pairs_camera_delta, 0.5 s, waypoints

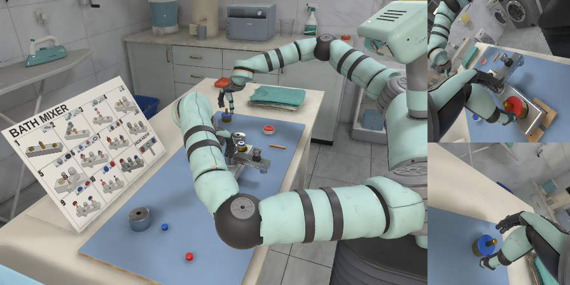R 52 -139 1283, 3 87 50, -50 -42 76, 61, tips 12 2 105, 20 76 106, 6 76 105. L 22 45 864, 2 87 50, -58 42 -70, 53, tips 13 -7 105, 20 -72 105, 5 -72 106. Base. Camera 587, -3 -87 -50

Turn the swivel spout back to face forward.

R: position x=+0 y=+0 z=+0 grip=+1 thumb thumb_x=+0 thumb_y=+0 thumb_z=+0 index index_x=+0 index_y=+0 index_z=+0 middle middle_x=+0 middle_y=+0 middle_z=+0 | L: position x=+51 y=-30 z=-6 rotation rx=-0.2 ry=-5.3 rz=-3.3 thumb thumb_x=+0 thumb_y=+0 thumb_z=+0 index index_x=+0 index_y=+0 index_z=+0 middle middle_x=+0 middle_y=+0 middle_z=+0 | base forward=+0 left=+0 turn_left=+0.1
